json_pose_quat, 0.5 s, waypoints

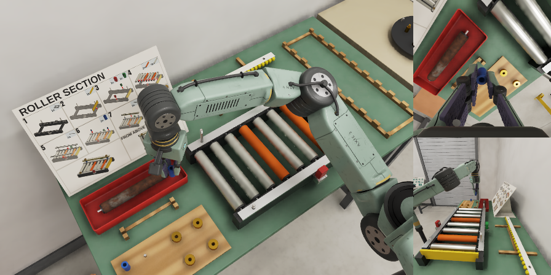R 639 344 1041, 0 0 -100, -74 -68 -1, 15. Base. Camera 236 486 1815, 46 -29 -84, -55 -84 -2
{"arm": {"position": [0.639, 0.344, 1.041], "rotation": [0.002, -0.915, 0.402, -0.002], "gripper": 0.015}, "base": [0.000, 0.000, 0.000]}

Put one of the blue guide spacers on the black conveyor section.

{"arm": {"position": [0.695, 0.251, 1.047], "rotation": [0.000, -0.885, 0.465, -0.003], "gripper": 0.008}}
